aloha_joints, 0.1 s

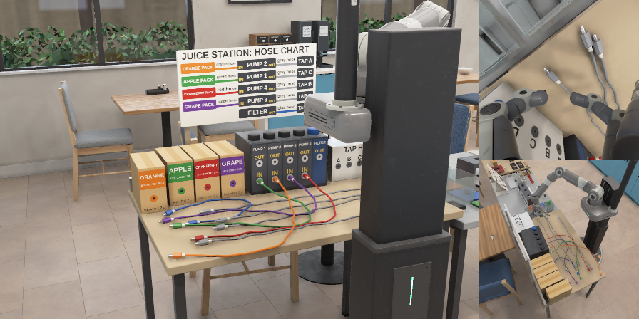R joints 58 74 29 79 -53 49 -174, 532 -366 878, -2 8 -100, -83 56 7, 35, tips 0 -30 158, 30 125 157, 0 28 160, -30 124 157. Torso joints 979. Base. Camera -1181 764 1508, 92 -28 -29, -30 -96 -2
[1.017, 1.287, 0.507, 1.381, -0.929, 0.852, -3.030, 0.23, 0.000, -0.030, 0.158, 0.030, 0.125, 0.157, 0.000, 0.028, 0.160, -0.030, 0.124, 0.157, 0.979, 0.000, 0.000, 0.000]

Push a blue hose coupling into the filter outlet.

[1.038, 1.310, 0.539, 1.368, -0.991, 0.863, -3.010, 0.23, 0.000, -0.030, 0.158, 0.030, 0.125, 0.157, 0.000, 0.028, 0.160, -0.030, 0.125, 0.156, 0.980, 0.000, 0.000, 0.001]
